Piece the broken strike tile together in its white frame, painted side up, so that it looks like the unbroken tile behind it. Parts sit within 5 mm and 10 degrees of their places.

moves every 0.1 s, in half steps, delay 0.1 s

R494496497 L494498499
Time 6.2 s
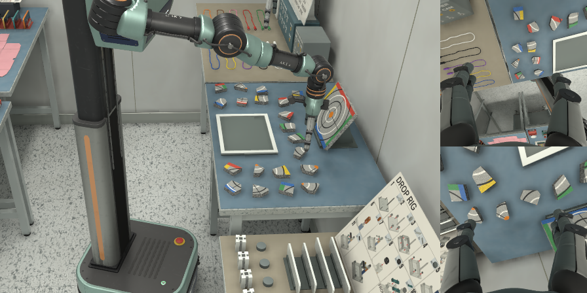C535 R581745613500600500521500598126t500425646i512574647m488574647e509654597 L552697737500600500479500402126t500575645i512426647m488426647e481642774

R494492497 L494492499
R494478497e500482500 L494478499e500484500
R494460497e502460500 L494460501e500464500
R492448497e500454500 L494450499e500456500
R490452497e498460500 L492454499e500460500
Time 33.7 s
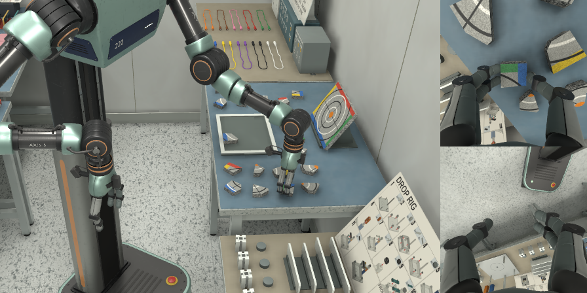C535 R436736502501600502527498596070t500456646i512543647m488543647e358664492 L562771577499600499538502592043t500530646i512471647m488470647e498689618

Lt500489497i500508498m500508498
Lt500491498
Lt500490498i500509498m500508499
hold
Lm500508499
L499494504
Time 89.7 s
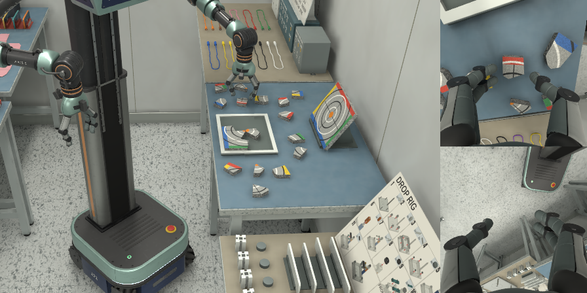C535 R400735588502600502553498585070t500456646i512543647m488543647e322664601 L530765709502600499402502521054t500536645i512465647m488465646e481684768

L500500502500500500500
hold
hold
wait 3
L499502496
L499508494
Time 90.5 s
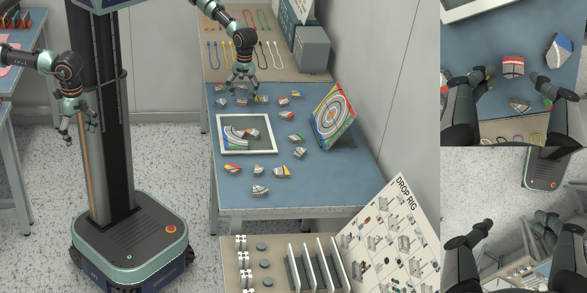C535 R400735588502600502553498585070t500456646i512543647m488543647e322664601 L530765709502600499402502521054t500536645i512465647m488465646e481683768

L499518496
L498524498
L500522500
L500516500
L500510500
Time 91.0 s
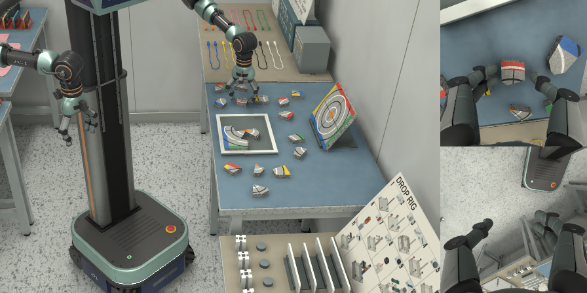C535 R400735588502600502553498585070t500456646i512543647m488543647e322664601 L530770708501600500402502521054t500536645i512465647m488465647e478687764

hold
hold
hold
Lt500492500i500508500m500508500
Lt500488500i500512500m500512500
Lt500488500i500512500m500512500
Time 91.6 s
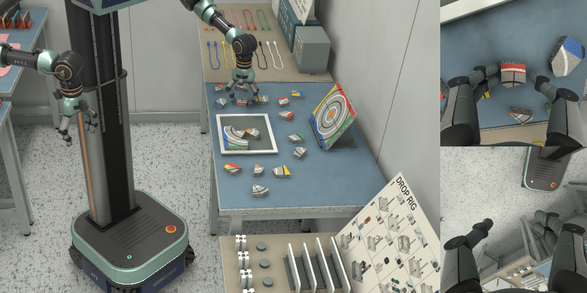C535 R400735588501600502553498585070t500456646i512543647m488543647e322664601 L530771708502600499402502521043t500530645i512470647m488471647e478687763

Lt500497500i500502500m500502500
Lt500495499i500503499m500503499
Lt500490497i500506498m500506498
Li500508498m500508498
Lt500488497i500510498m500510498
hold
Li500509498
hold
L498488502
L498466502
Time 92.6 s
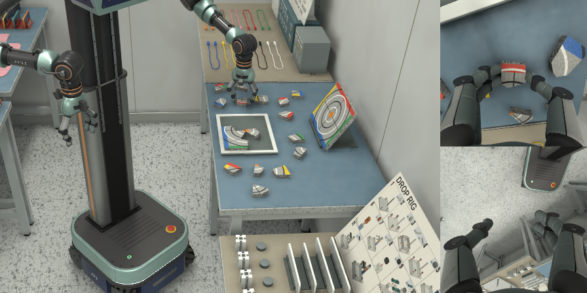C535 R400735588501600502553498585070t500456646i512543647m488543647e322664601 L530771708502600499402502521037t500527646i512474647m488473647e478687764

L503452490500490500500
L510452473500472500500
L520466450500448500500
L527482425500422500500
L531494412500408500500
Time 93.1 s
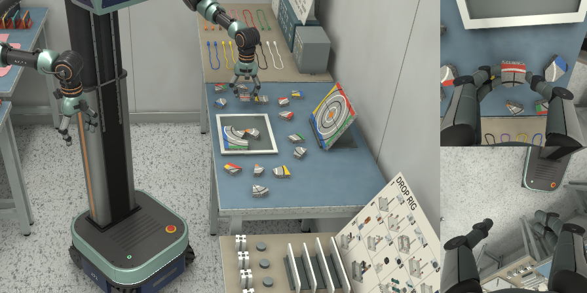C535 R400735588502600501553498585070t500456646i512543647m488543647e322664601 L533762698502600500401502486037t500527646i512474647m488474647e481691757

L530498407500404500500
L532498408500402500500
L532498410500402500500
L531498412500404498500
L532498408500402498500
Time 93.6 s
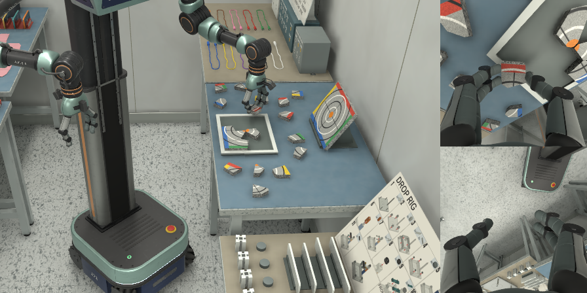C535 R400735588501600502553498585070t500456646i512543647m488543647e322664601 L541762676501600501440501420037t500527646i512474647m488474647e482699734

L529500417500410500500
L525504429500422500500
L520508446500440498500
L513508466500460498500
L505506482498478500500
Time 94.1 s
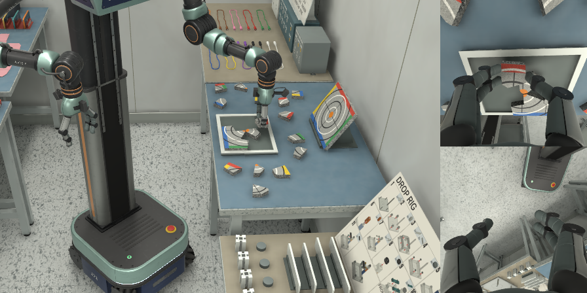C535 R400736587501600502553498585070t500456646i512543647m488543647e322664601 L547764657500600503506503400037t500527646i512474647m488474647e488699708

hold
hold
L499498504500500498500
hold
L500498502500500500500
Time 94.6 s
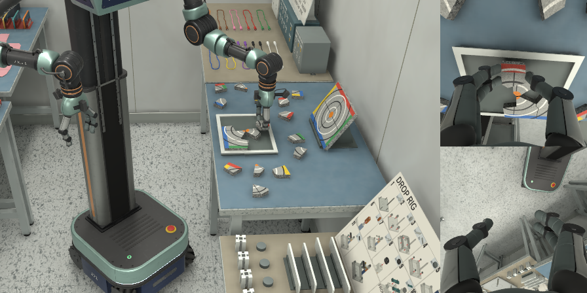C535 R400735588501600502553498585070t500456646i512543647m488543647e322664601 L547764656500600502510502401037t500527646i512474647m488474647e488699708

hold
L500498502
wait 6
L498498502
L496500501
L496504501
L498508502
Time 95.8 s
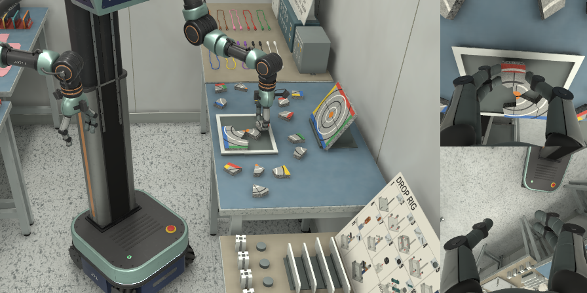C535 R400736588501600502553498585070t500456646i512543647m488543647e322664601 L547764656500600502510502401037t500527646i512474647m488474647e488699708

L500510502
L500510502
L500508502
L500510502
L500508500
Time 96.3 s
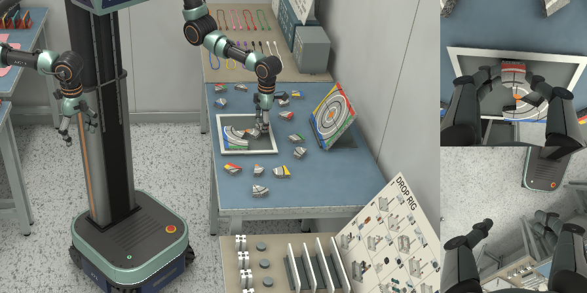C535 R400736588501600502553498585070t500456646i512543647m488543647e322664601 L547767656500600502510502401037t500527646i512474647m488474647e488699707

L501504494
L503502490
L503502492
L500504498
hold
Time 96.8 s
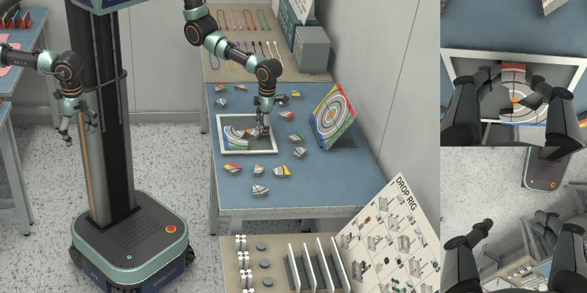C535 R400736588501600502553498585070t500456646i512543647m488543647e322664601 L548769654500600502510502401037t500527646i512474647m488474647e489698705

hold
L499500504
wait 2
Lt500493498i500506499m500506499
L499498504t500498500i500501500m500501500
Lt500501500i500499500m500499500
L500496502t500502500i500498500m500498500
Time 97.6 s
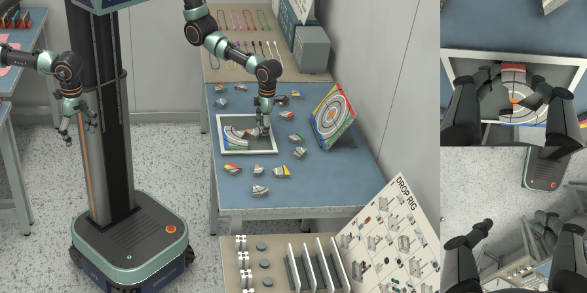C535 R400736588501600502553498585070t500456646i512543647m488543647e322664601 L547769654500600502510502401039t500528646i512473647m488473647e489698705

L500484502t500503500i500496500m500496500
L501472506t500505500i500495500m500495500
L508468527500498500500t500509500i500491500m500491500
L518474553500496500500
L533484588500494500500
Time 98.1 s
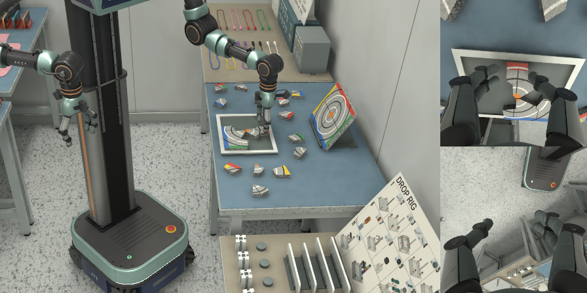C535 R400736587502600502553498585070t500456646i512543647m488543647e322664601 L549763659500600502511502401055t500537646i512465647m488465647e490698710

L544494614500492500500
L550498627500490502500
L550498627500490502500
L548498624500490500500
L546500622500490500500
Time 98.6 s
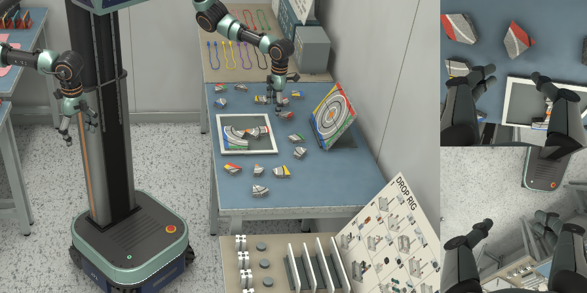C535 R400735588501600502553498585070t500456646i512543647m488543647e322664601 L561763687499600502519502402059t500539646i512463647m488463647e498695731

L541502607500492500500
L535506592500494500500
L523510564500496500500
L516510541
L505506519500498498500
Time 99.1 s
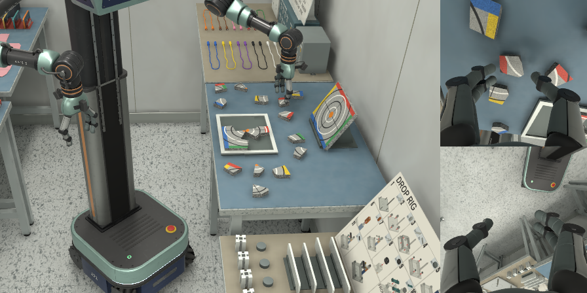C535 R400735588501600502553498585070t500456646i512543647m488543647e322664601 L571765710499600502524502403059t500539646i512463647m488462647e505685747

L501500506
hold
hold
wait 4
L496498499
hold
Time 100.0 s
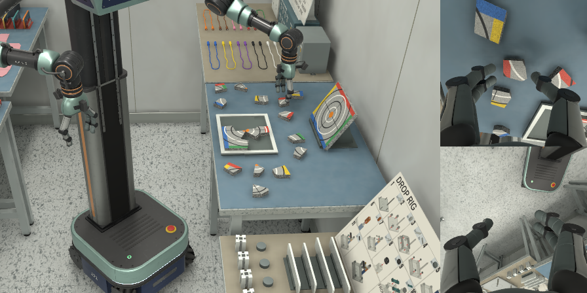C535 R400735588501600502553498585070t500456646i512543647m488543647e322664601 L571765711500600502525502403059t500539646i512463647m488462647e505685748

hold
hold
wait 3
L500514502
L500528502
L500528500
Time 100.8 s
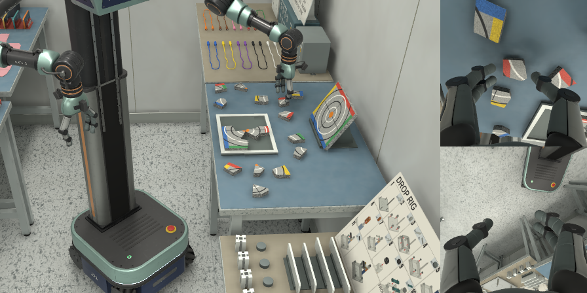C535 R400735588501600502553498585070t500456646i512543647m488543647e322664601 L571768711499600502525502403059t500539646i512463647m488462647e505686746

L500518500
hold
L498502502
L498498502
hold
Lt500496500i500504500m500504500
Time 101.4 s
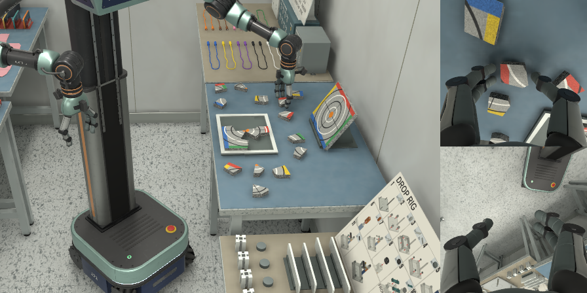C535 R400735588501600502553498585070t500456646i512543647m488543647e322664601 L571771711500600502525502403059t500539646i512463647m488462647e505687744

Lt500488500i500512500m500512500
Lt500488500i500512500m500512500
Lt500498499i500502499m500502499
Lt500496499i500503499m500503499
Lt500491497i500506498m500506498
Lt500489497i500508498m500508498
Lm500508498
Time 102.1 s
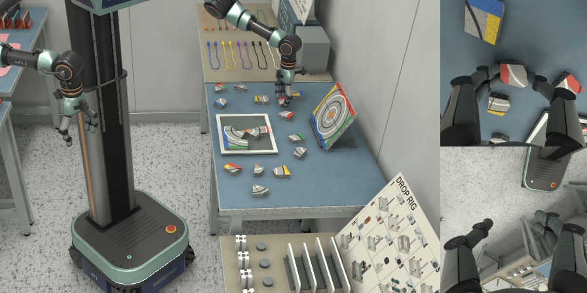C535 R400735588501600502553498585070t500456646i512543647m488543647e322664601 L571771711500600502525502403042t500529645i512471646m488471646e505687744

Lt500490497i500509498m500509498
Lt500490498
hold
L498494502
L498476502
L498458500500504500500
L490450484498518500500
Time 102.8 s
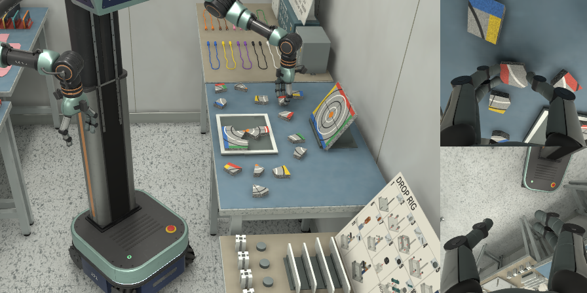C535 R400735588501600502553498585070t500456646i512543647m488543647e322664601 L571767711500600502524502403041t500529645i512472646m488471646e505686747

L479458466498536502500
L468474445500560500500
L460490427500578500500
L456496417500586500500
L454498418500588500500
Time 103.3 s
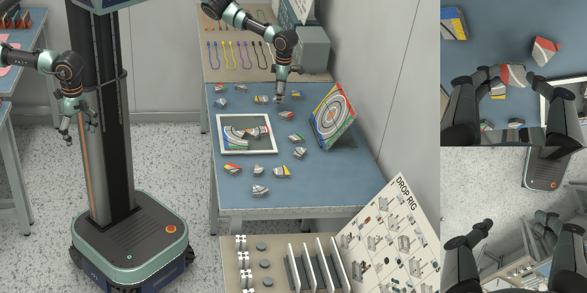C535 R400735588501600502553498585070t500456646i512543647m488543647e322664601 L564762698500600502477502403041t500529645i512472646m488471646e502689745

L453498420500588500500
L454498418500588500500
L456498419500588500500
L455500421500588500500
L460502429500578500500
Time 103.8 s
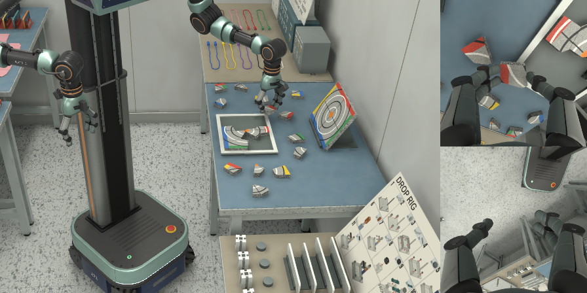C535 R400735588501600502553498585070t500456646i512543647m488543647e322664601 L551762675502600501411502454041t500529645i512472646m488471646e490698726

L468506443500564500500
L477508462500544500500
L485508476498530500500
L493504491
L498502500500504500500
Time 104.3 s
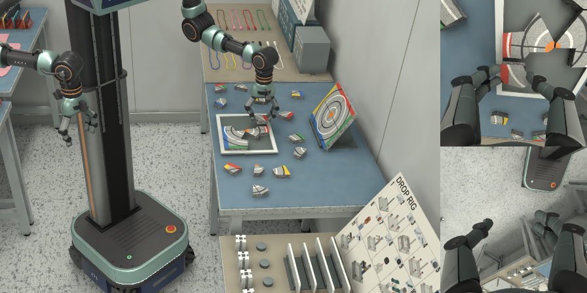C535 R400736588502600502553498585070t500456646i512543647m488543647e322664601 L546764665502600500401502489041t500529645i512472646m488471646e485700718

hold
L500498502
hold
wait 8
L500500502
L502502502
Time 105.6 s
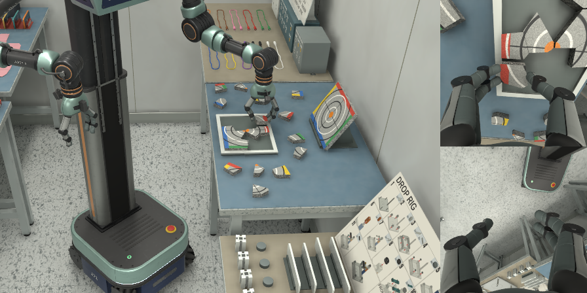C535 R400736588501600502553498585070t500456646i512543647m488543647e322664601 L546764665502600500401502489041t500529645i512472646m488471646e485700718

L502506502
L500510502
L498512502
L498510502
L500510502
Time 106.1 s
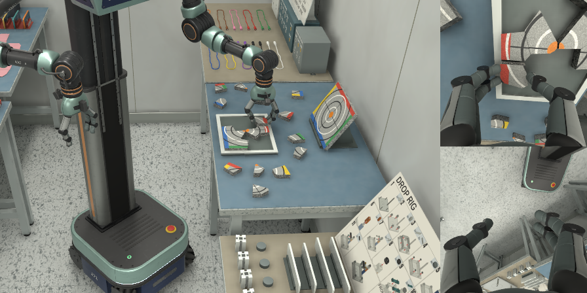C535 R400736588501600502553498585070t500456646i512543647m488543647e322664601 L546766665502600500401502489041t500529645i512472646m488471646e485700718

L500508500
L502502498
L502500498
hold
L498502502
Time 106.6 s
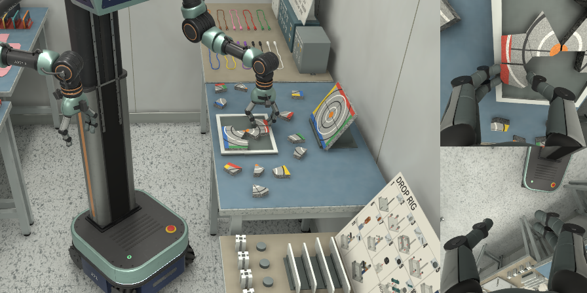C535 R400736588501600502553498585070t500456646i512543647m488543647e322664601 L546768665502600500401502489041t500529645i512472646m488471646e486700717

hold
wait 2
L500498502t500495499i500504499m500504499
Lt500501500i500501500m500501500
L500496502t500501500i500498500m500498500
L500494502t500502500i500497500m500497500
